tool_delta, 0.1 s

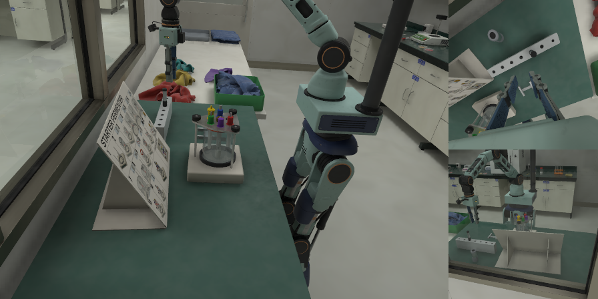R -178 412 1268, 1 100 -1, 17 1 99, 33. Base. Camera 642, 4 50 87, 100 -8 0

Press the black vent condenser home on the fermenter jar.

R529533514499501504500
